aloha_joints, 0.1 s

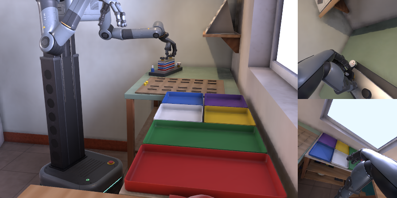R joints 11 18 -3 143 15 -115 20, 451 -249 1162, 0 0 -100, 100 0 0, 96, tips 17 -13 122, 29 106 123, 6 107 125, -18 107 121. L joints -23 26 22 107 3 -70 55, 335 615 921, 0 1 -100, -38 -93 -1, 39, tips 22 -17 124, 26 -73 125, 6 -73 125, -13 -40 66. Torso joints 787. Base. Camera 1199 -1293 1198, -46 84 -28, 88 48 0
[-0.398, 0.456, 0.377, 1.863, 0.047, -1.225, 0.956, 0.41, 0.022, -0.017, 0.124, 0.026, -0.073, 0.125, 0.006, -0.073, 0.125, -0.013, -0.040, 0.066, 0.197, 0.315, -0.048, 2.503, 0.254, -2.008, 0.345, 1.00, 0.017, -0.013, 0.122, 0.029, 0.106, 0.123, 0.006, 0.107, 0.125, -0.018, 0.107, 0.121, 0.787, 0.000, 0.000, 0.000]

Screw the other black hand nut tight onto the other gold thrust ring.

[-0.401, 0.456, 0.379, 1.866, 0.049, -1.226, 0.954, 0.40, 0.017, -0.019, 0.124, 0.026, -0.074, 0.125, 0.006, -0.073, 0.125, -0.013, -0.040, 0.067, 0.198, 0.315, -0.051, 2.498, 0.252, -2.003, 0.346, 1.00, 0.017, -0.013, 0.122, 0.029, 0.106, 0.124, 0.006, 0.107, 0.125, -0.018, 0.107, 0.121, 0.787, 0.000, 0.000, 0.002]
